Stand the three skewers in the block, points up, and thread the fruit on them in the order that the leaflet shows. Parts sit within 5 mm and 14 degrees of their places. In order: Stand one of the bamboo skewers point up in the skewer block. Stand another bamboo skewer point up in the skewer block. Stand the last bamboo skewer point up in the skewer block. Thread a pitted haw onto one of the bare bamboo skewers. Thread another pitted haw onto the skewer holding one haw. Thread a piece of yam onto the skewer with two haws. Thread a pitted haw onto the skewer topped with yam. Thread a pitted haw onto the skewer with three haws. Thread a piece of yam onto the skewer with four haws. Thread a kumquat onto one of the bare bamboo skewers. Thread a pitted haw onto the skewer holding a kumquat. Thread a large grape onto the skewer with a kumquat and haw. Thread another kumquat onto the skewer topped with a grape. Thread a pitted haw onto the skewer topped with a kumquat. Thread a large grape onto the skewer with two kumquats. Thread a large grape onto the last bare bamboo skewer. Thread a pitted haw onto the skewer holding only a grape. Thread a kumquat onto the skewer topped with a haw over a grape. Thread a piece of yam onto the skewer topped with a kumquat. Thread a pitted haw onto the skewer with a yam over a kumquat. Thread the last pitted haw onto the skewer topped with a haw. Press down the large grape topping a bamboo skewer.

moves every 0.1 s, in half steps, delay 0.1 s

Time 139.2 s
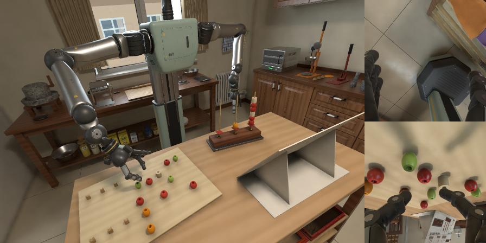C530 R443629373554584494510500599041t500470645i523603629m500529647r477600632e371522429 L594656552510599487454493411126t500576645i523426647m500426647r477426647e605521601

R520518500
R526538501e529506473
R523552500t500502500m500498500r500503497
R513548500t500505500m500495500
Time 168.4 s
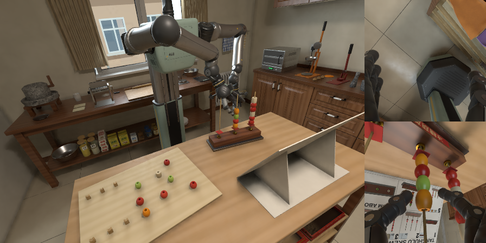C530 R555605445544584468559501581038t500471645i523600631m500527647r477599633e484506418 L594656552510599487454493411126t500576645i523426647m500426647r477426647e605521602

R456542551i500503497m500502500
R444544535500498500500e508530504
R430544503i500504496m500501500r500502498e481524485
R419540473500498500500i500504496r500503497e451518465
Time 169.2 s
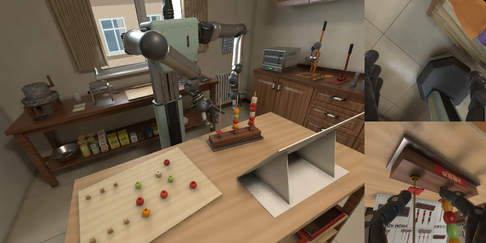C530 R524623439545584469556500583041t500470645i523600632m500529647r477600631e463517406 L595657552510599487454493411126t500576645i523426647m500426647r477426647e605521601

R414528442500496500500e305564465
R414524440500496500500e299554490
R412526444500496500500e308546515
R413522445499496498500e324536536
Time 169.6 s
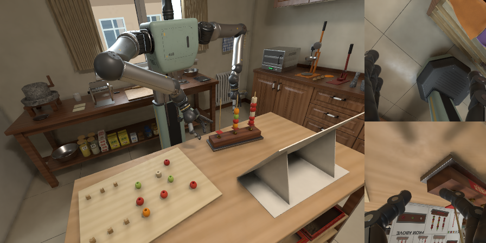C530 R505629426545584471554500584041t500470645i523600632m500529647r477600631e421529403 L594656552510599487454493411126t500576645i523426647m500426647r477426647e605521601

R412520447499496498500e338522548
R410516448499494498500e366504554
R407512447e384488555
R405508451500496500500e397478556
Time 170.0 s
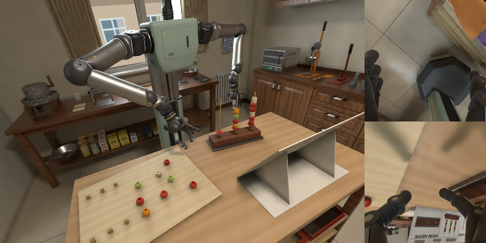C530 R486632415546584472551500586041t500470645i523600632m500529647r477600631e391530414 L594656552510599487454493411126t500576645i523426647m500426647r477426647e605521601

R405502454500496500500e408476560
R409496456e417478563
R413488461
R423484468500498500500
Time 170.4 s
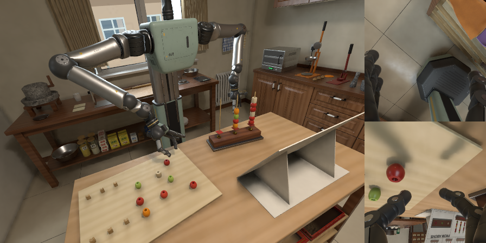C530 R467631405547584473550500587041t500470645i523600632m500529647r477600631e372525428 L594656552510599487454493411126t500576645i523426647m500426647r477426647e605521601

R447484477
R469488486
R487494492
R494498499
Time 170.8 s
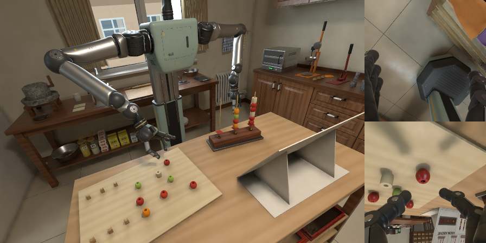C530 R461629403547584473549500587041t500470645i523600632m500529647r477600631e367522434 L594656552510599487454493411126t500576645i523426647m500426647r477426647e605521601

hold
hold
R508506497
R517518490
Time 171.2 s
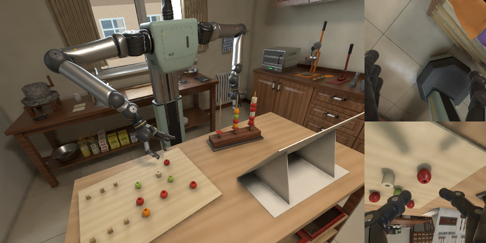C530 R461629402547584473549500587041t500470645i523600632m500529647r477600631e367523433 L594656552510599487454493411126t500576645i523426647m500426647r477426647e605521601

R522538489
R520554490t500502500i500503497m500498500r500502498
R512550496t500505500m500495500
R503534500t500508500m500495500
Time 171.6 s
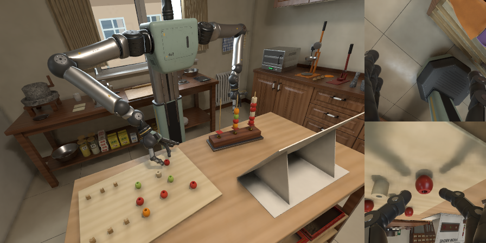C530 R466640400547584473549500587036t500472645i523599632m500526647r477599632e375527426 L595656552510599487454493411126t500576645i523426647m500426647r477426647e605521601

R497516502t500505500m500495500r500503497
Rt500505500m500495500
Rt500502500m500498500
Rt500504499i500502498m500494498r500502498
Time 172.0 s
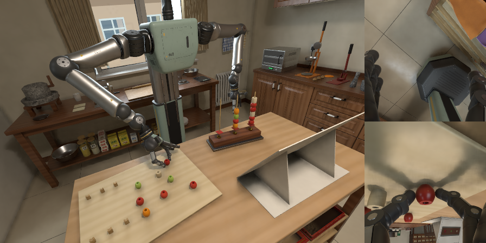C530 R465641400547584473549500587027t500477645i523599632m500522647r477599632e375528425 L594656552510599487454493411126t500576645i523426647m500426647r477426647e605521601

Rt500505499i500499500m500493498r500499501
Ri500498502r500498502
Ri500498502r500497502
R500496503i500499501r500497502
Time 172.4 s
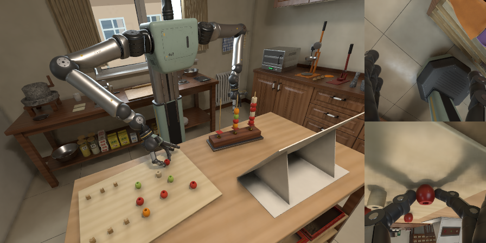C530 R466641400547584473549500587024t500478645i523595636m500520646r477596635e375528425 L594656552510599487454493411126t500576645i523426647m500426647r477426647e605521601

R501488502
R507474500i500499501r500495503
R523450497
R538430494r500495503
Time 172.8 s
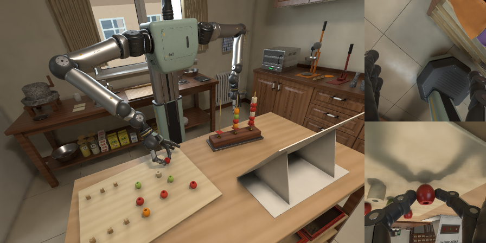C530 R468636400547584473549500587024t500478645i523594636m500520646r477591638e374527426 L594656552510599487454493411126t500576645i523426647m500426647r477426647e605521601

R550420493500502500500r500495503
R557414492e521478479
R564410494500502500500
R566412495500502500500
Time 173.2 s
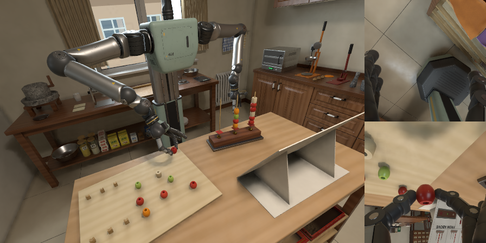C530 R480617398547584472550500586024t500478645i523594636m500520646r477587640e378522422 L594656552510599487454493411126t500576645i523426647m500426647r477426647e605521601

R565418496
R568414496500504500500
R568414501e563468454
R568420504500504500500e571464458
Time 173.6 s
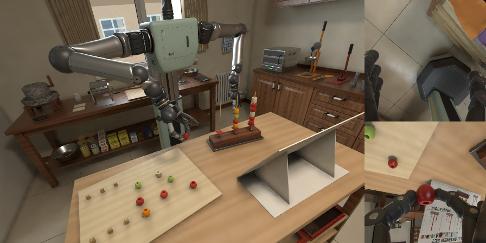C530 R495599397547584471552500585024t500478645i523594636m500520646r477587640e389517414 L594656552510599487454493411126t500576645i523426647m500426647r477426647e605521601

R570422507e579460458
R573422510500502500500e587454462
R573426517500504500500
R576430528
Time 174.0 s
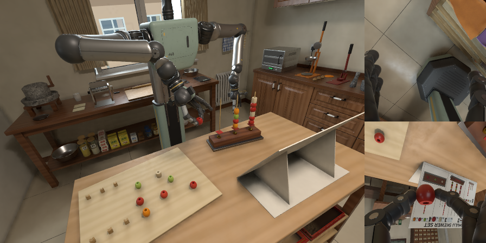C530 R511583399546584470554500584024t500478645i523594636m500520646r477587640e406508406 L594656552510599487454493411126t500576645i523426647m500426647r477426647e605521601

R577436539500502500500
R576446550500504500500
R576460560e614456494
R575472569500502500500e618458503
